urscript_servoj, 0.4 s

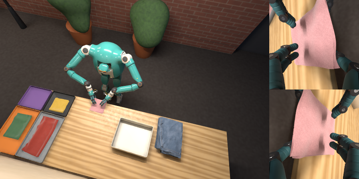R joints 49 46 -64 113 -152 47 -118, 468 -32 824, 52 50 -69, 72 17 67, 75, tips 0 -47 146, 12 45 146, -12 45 146. L joints 49 52 -65 113 -148 43 -119, 469 65 822, 51 -50 -70, -73 17 -66, 75, tips 0 47 145, 12 -45 147, -12 -45 146. Torso joints 486. Base. Camera 1098 512 2483, -48 -6 -87, -23 97 5
servoj([0.8510, 0.8110, -1.1234, 1.9666, -2.6468, 0.8141, -2.0547]) # right
rq_move(104) # right
set_thumb([0.000, -0.047, 0.146]) # right
set_index([0.012, 0.045, 0.146]) # right
set_middle([-0.012, 0.045, 0.146]) # right
servoj([0.8512, 0.9066, -1.1362, 1.9808, -2.5843, 0.7438, -2.0831]) # left
rq_move(103) # left
set_thumb([0.000, 0.047, 0.145]) # left
set_index([0.012, -0.045, 0.147]) # left
set_middle([-0.012, -0.045, 0.146]) # left
set_torso([0.486])
set_base([0.000, 0.000, 0.0000])

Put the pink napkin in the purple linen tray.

servoj([0.8598, 0.8197, -1.1192, 1.9788, -2.6331, 0.8232, -2.0537]) # right
servoj([0.8625, 0.9126, -1.1335, 1.9890, -2.5700, 0.7516, -2.0830]) # left
set_thumb([0.000, 0.046, 0.145]) # left
set_index([0.012, -0.045, 0.146]) # left
